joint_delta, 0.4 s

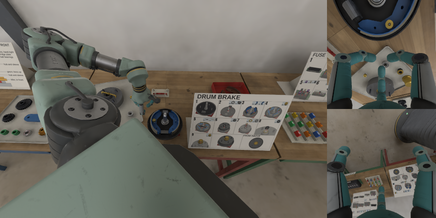R joints -10 122 25 109 -92 110 84, 362 -405 460, 0 0 -100, 0 100 0, 142, tips 0 -82 147, 71 41 147, -71 41 147. L joints 63 91 -91 130 -131 80 -112, 271 429 119, 0 -1 -100, -66 -75 1, 28, tips 0 22 132, 19 -11 133, -19 -11 133. Torso joints 495. Base. Head 48 54. Camera 73 55 681, 39 44 -81, 74 -67 0

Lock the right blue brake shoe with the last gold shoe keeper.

Ri500500500m500500500 L500538509442553473577501t500500500i500500500m500500500 B500500500
